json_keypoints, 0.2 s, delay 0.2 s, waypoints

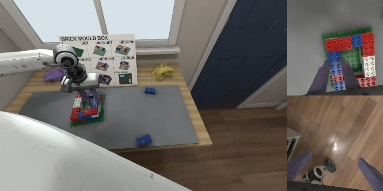R 271 -500 120, 0 0 -100, -71 -71 0, 128. L 349 384 72, 1 0 -100, -53 85 0, 30. Base. Head 22 51. Camera 141 29 530, 58 24 -78, 38 -93 0
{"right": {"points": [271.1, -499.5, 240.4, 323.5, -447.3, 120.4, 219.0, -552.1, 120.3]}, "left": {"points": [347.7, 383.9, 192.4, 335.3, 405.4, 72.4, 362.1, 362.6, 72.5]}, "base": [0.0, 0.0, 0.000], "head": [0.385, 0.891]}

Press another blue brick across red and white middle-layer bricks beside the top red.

{"right": {"points": [271.2, -499.4, 240.7, 323.9, -447.7, 120.6, 218.5, -551.6, 120.9]}, "left": {"points": [347.5, 384.2, 192.4, 329.9, 412.0, 72.4, 365.5, 357.0, 72.4]}, "base": [-0.2, 0.0, 0.000], "head": [0.383, 0.890]}
